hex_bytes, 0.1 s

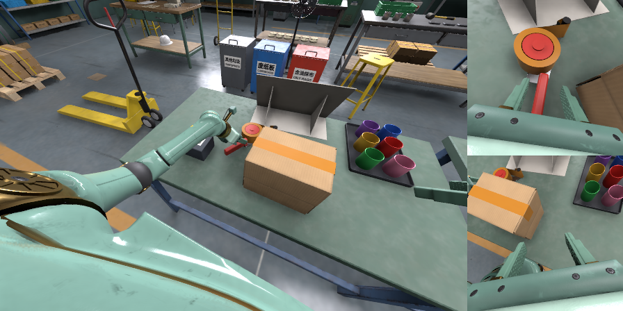R 397 273 132, -9 82 57, 99 0 16, 70. L 30 518 512, 54 74 40, 59 0 -80, 56. Base. Head 26 52. Camera 1359, 0 79 62, 100 0 0

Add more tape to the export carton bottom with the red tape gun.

8008008008008008005C97CE7F78948008008007DD800800800800800
